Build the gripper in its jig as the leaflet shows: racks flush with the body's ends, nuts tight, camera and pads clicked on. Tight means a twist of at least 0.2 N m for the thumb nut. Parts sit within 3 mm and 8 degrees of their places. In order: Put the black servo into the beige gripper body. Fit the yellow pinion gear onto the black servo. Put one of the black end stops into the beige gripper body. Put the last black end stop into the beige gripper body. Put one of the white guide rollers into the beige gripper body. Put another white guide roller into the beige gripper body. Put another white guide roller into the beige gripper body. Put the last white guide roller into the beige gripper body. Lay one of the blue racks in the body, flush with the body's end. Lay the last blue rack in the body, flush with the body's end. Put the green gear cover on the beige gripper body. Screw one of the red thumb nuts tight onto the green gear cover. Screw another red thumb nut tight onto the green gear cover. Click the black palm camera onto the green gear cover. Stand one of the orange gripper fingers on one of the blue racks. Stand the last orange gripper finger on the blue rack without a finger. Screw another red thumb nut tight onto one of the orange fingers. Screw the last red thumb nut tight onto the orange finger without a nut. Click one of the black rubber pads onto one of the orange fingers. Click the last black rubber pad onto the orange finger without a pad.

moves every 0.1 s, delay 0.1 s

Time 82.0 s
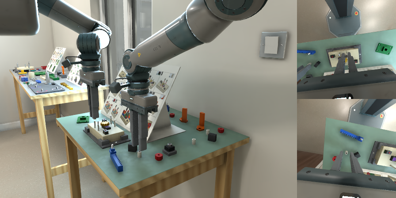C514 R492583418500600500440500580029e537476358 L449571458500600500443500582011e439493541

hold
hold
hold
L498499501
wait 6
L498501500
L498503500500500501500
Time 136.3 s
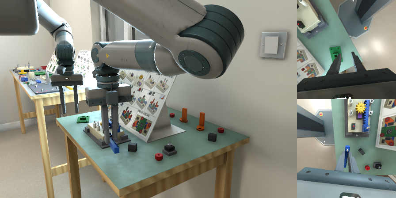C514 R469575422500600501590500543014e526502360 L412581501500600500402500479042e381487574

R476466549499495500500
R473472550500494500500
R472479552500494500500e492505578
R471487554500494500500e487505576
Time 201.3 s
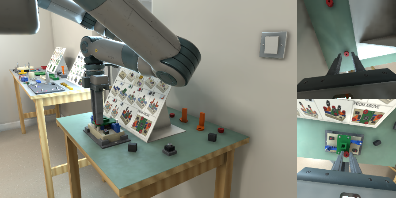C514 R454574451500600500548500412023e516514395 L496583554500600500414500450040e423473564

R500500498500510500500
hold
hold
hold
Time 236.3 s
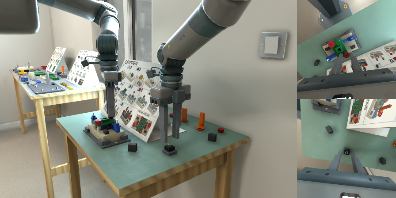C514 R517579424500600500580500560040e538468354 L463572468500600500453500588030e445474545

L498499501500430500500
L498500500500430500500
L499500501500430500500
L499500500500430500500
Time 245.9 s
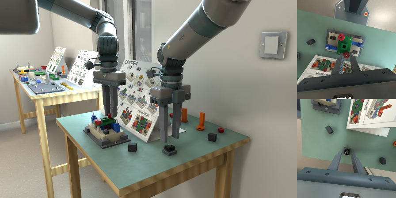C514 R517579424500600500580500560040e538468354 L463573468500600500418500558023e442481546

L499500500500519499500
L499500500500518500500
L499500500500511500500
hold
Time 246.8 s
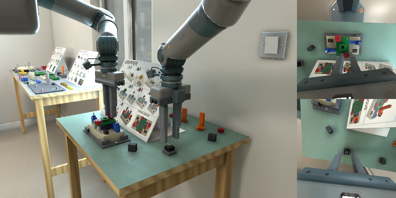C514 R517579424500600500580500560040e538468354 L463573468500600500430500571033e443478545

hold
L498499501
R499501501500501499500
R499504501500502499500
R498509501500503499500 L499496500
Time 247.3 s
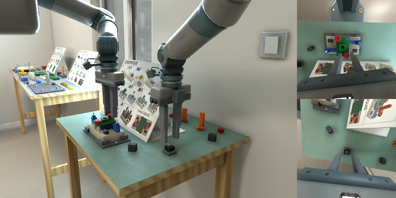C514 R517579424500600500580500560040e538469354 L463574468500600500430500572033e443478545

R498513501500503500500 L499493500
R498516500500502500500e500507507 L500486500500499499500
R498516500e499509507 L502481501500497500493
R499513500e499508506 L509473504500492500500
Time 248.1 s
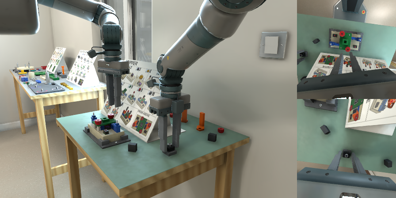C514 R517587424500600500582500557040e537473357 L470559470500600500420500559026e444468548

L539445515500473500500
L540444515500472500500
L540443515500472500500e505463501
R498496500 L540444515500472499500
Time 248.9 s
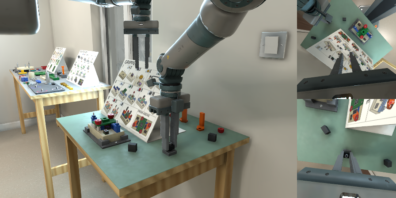C514 R516585425500600500581500559023e538471357 L498524480500600500400500498026e448446548

R465472521500474500500 L557483522500461500500
R455470527500466500500e508489540 L558497522500460499500
R449468530500462500500e508486551 L555508522501461499500
R446467531499460500500e507485559 L546525519501467499500
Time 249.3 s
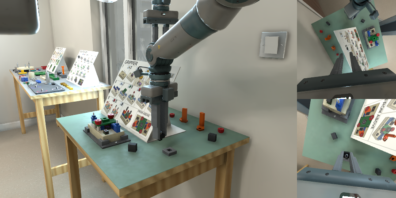C514 R505576432501600501560499580023e540468368 L517519487499600500410499456026e453445541

R445467531499459500500e504484565 L537541515501474499500
R444469531499459500500e500486569 L528555511501480498500
R444472532500459501500e495485572 L522562509501484498500
R442479533500458501500 L519566508501486498500
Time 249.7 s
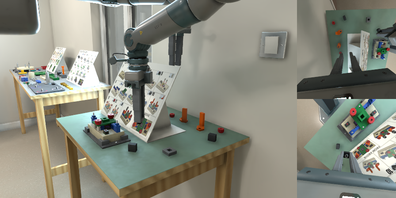C514 R487566442501600500517500599023e541463390 L530532492499600500428499430026e458454534

R442488533500457500500 L518567508501487499500
R442498533500457500500 L517566507501488499500
R445505531500459500500 L516562506501489499500
R455511526500467501500 L513552505501490498500
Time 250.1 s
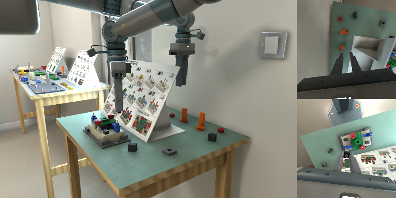C514 R469562453501600500468500595023e534463416 L536554494498600500440499420026e461468525

R466513519500476501500 L510543504501492498500
R480513511500486500500e487508523 L506531503
R490511504e493506511 L503523501500497499500
R496508501e498504503 L501514500
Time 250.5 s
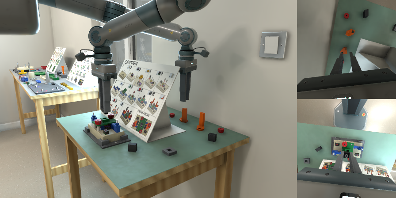C514 R458566460500600500444500583023e528466427 L540568496499600500447500415026e462475518

R498505500e501502499 L500508499
R499502500e501500499
hold
hold
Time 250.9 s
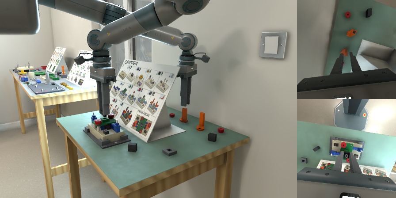C514 R458568460500600500443500582023e528467428 L541571496500600500448500414026e462477517

L498499500
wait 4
R499500499
L498499499
hold
hold
L498499500
hold
hold
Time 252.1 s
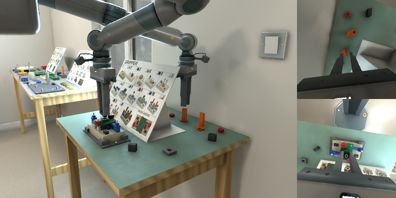C514 R458569459500600500443500582023e528467428 L540571496500600500448500415026e462477517

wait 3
R498500499
R498502499
R498504499
R498506500
R499506500
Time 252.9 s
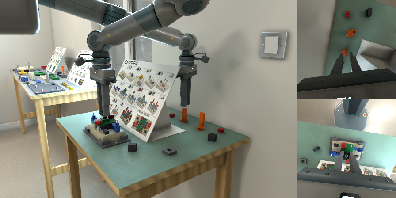C514 R458570459500600500443500582023e528468427 L540571496500600500448500415026e462477517

R499506500
R499506500
R499507500
R499508500
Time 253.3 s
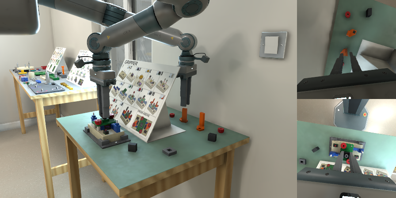C514 R458571459500600500443500582023e527469427 L540571496500600500448500415026e462477517

R499510500
hold
R499508499
hold
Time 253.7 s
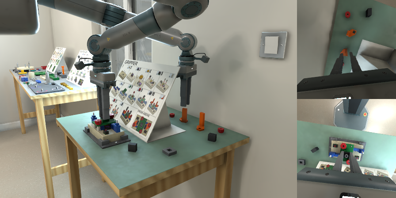C514 R458572459500600500443500582023e527470427 L540571496500600500448500415026e462477517

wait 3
R499503499 L499501500
R499500499 L499504500
L498510500
R499500500500500501510 L498514501
R499500500500500500507 L498516501
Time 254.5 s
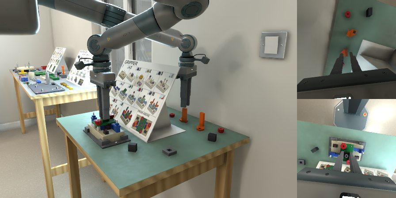C514 R458572459500600500443500582028e527470427 L540573496500600500448500415026e462479516

L498517500
R498499499500500500500 L498514499
R498498499 L498510499
R499496499 L498505500
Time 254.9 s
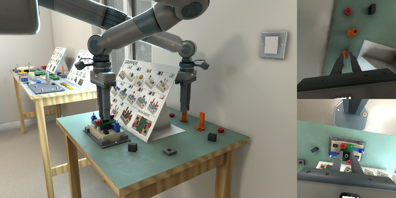C514 R458573459500600500443500582030e527470427 L540579496500600500448500415026e462482513

R499493500 L498502500501500499480
R499487500
R499482500
R502479498
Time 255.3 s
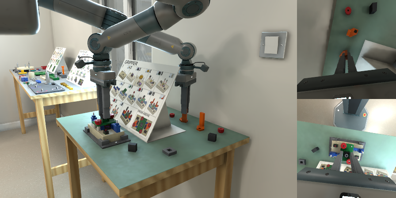C514 R458570459500600500443500582030e528468427 L540580496500600501448501415009e462482513

R506479493500500500506
R516483484500501500500 L498496500
R527488475e520480464 L498492500
R539493467500502500500e523480450 L497485499500501500500
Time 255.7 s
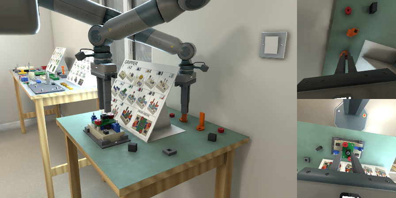C514 R461564456500600500444499583036e532462421 L540579496500600501448501415009e462482514

R547497462e525477439 L496479498500502500500
R553500462500502500500e524485426 L494472496500503500500
R556501463500502500500e520491418 L493466496500505500500
R559502467e514499414 L490457495499507501500
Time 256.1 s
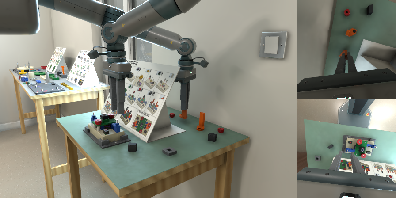C514 R477563445499600501445499584036e540456398 L540573496501600501446501416009e461477519

R561503471499502499500e509500418 L487449494499508501500
R563503476499502499500 L484441493499510500500
R565503481499503499500 L482436491500511500500
R567502487e499490453 L481432491500512500500
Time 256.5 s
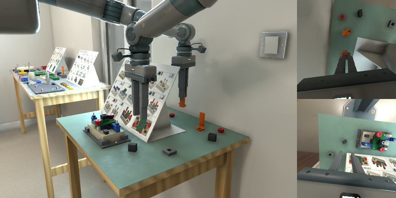C514 R498564435499600500447499585036e542455373 L536556493501600501438501421009e459466529

R567502491500502499500e497497459 L481431490500513501500
R567502494500502499500 L481431490499514501500
R566503498 L481431489499514501500
R561503501500502499500 L480432489500514501500
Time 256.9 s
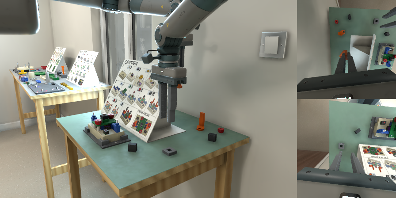C514 R521565432499600500449500586036e541453362 L530534490501600501427501432009e457452535

R553503504 L478433489500514501500
R537504504 L473441486500518501500
R523505503501501499500 L466452482500523501500
R510505502 L456469476500531501500
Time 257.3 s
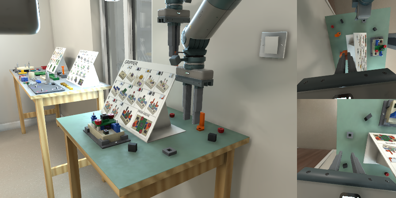C514 R538567433499600500450500587036e541453361 L523513486501600501416501446009e455440539

R504504501 L448483470500538501500
L443498468500541501500
L443509467499541501500e495505507
L446523469499539501500
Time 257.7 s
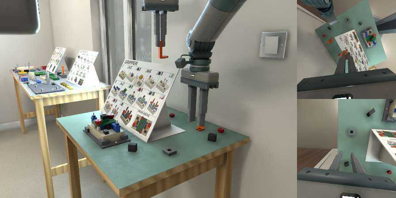C514 R540568433500600501451499587036e541454361 L507508477502600501401502485009e452438542

L450535472499536502500
L454545474500534502500
L456549475500532501500
L457551475500531501500
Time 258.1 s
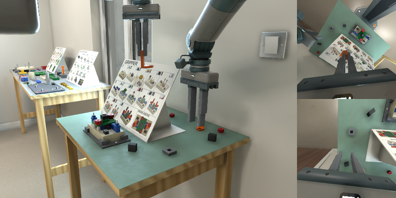C514 R540568433500600501451499587036e541454361 L491519467501600500404500526009e453446542

L457551475499530500500
L457551476499530500500
L457550476499530500500
L459549478500529500500
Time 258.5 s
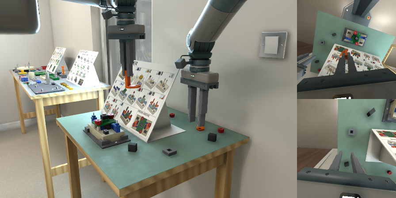C514 R540568433500600501451499587036e541454361 L478537459501600500419501558009e454458539

L463545479500527500500
L470538483500522500500
L478530488500516500500
L487522493
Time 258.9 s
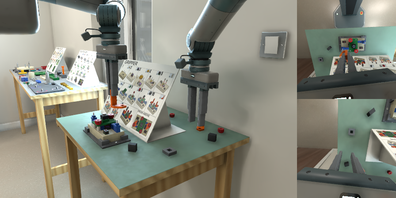C514 R540568433500600501451499587036e541454361 L466552453501600500439500579009e455468534

L492516497
L496510499
L498505500
L499502500
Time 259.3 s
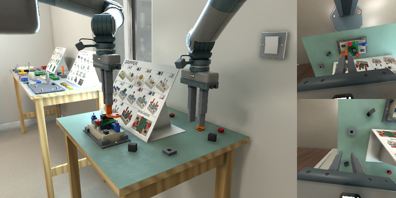C514 R540568433500600501451499587036e541454361 L464557451500600500443500582009e455471533

hold
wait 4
R498498501 L498499501500501500500
hold
L499499501
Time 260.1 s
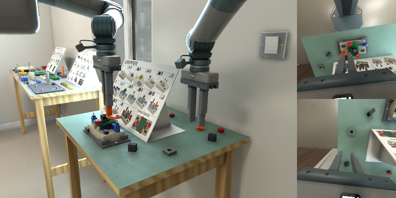C514 R540568433500600501451499587036e541454361 L464558451500600500444500583009e455471533

hold
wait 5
L497500500
L496501500
L495503500500501500500
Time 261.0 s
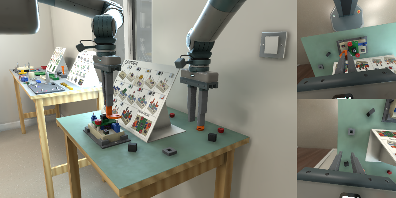C514 R540568433500600501451499587036e541454361 L464558451500600500444500583009e455471533

L496504500
L498505500
L499506500
L499506500
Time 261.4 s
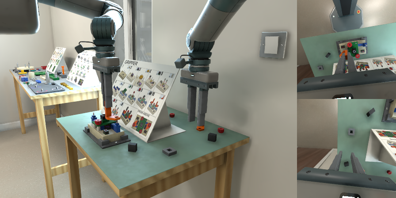C514 R540568433500600501451499587036e541454361 L463559451500600500445500583009e455472533

L498506500
L498505500
L498505500
L499505500
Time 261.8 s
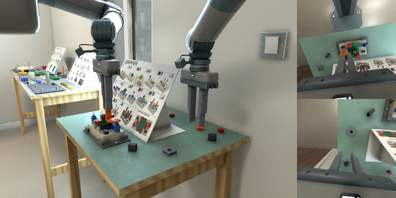C514 R540568433500600501451499587036e541454361 L463561451500600500445500583009e454474533

L499506500
L499506500
L498506501
L498504501
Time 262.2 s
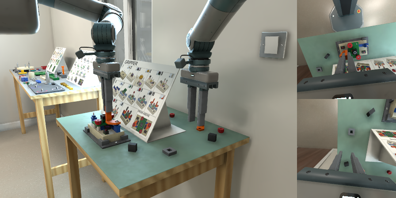C514 R540568433500600501451499587036e541454361 L463564451500600500445500583009e454475533

hold
L499501500
hold
hold
hold
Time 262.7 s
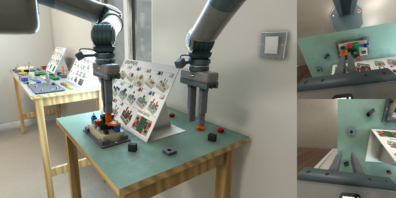C514 R540568433500600501451499587036e541454361 L463564451500600500445500583009e454476533

L499499500
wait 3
R499495503499500500500 L498499500500500500507
R500491506
R503480514
R506471522
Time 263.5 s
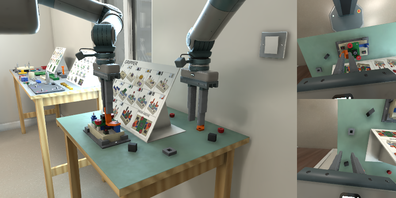C514 R540567434500600500451500587036e542453363 L463564451500600500445500583016e454476533

R510461531 L499498501
R512458539 L499495501
R514466546 L499489501
R516480551 L498483501
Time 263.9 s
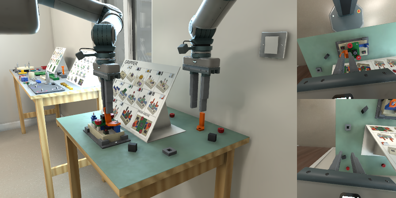C514 R544555445500600500451500587036e543447371 L463563451500600500445500583016e454475533

R517500554e499506554 L498479502
R518516554e497516559 L496477505500499500524
R517528554 L491479515500496500500
R516535551 L484484526500493500500
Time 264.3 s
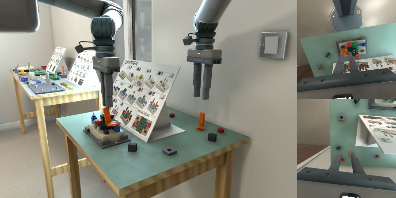C514 R550555462499600499451500587036e542451389 L463557452500600500444500583040e454470535

R515533547 L477489539500490500500
R512530540 L472497549500488500500
R508524528 L469505554500486500500
R504518517 L468511556500486500500
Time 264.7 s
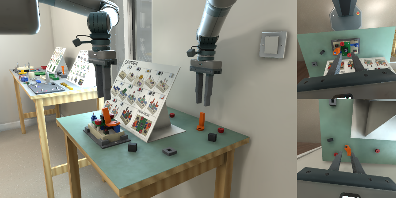C514 R555566478499600499451500587036e538461405 L456554465500600500435500576040e443469549

R502512508 L468515555500486501500
R501507502 L468517555500486501500e437502546
R500503500 L468518555500485500500e434499543
L468518556501485500500
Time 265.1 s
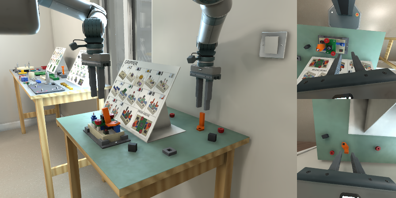C514 R556570481500600500451500587036e537463407 L446559484500600499423500564040e422470565

L468517556501486500500
L469517555501486500500
L472516551500487500500
L476515543500489500500
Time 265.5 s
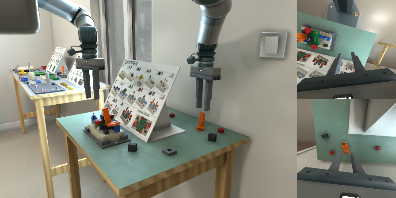C514 R556571481500600500451500587036e537463407 L436565503500600500414500551040e398470576

L483513530500492500500
L489511518
L495508508501498500500
L498505502
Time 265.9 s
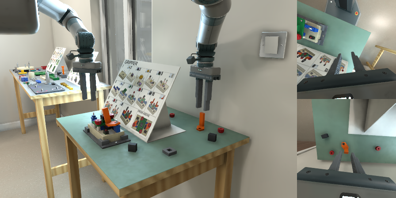C514 R556571481500600500451500587036e537463407 L430570513500600499410501543040e387470579

hold
hold
hold
hold
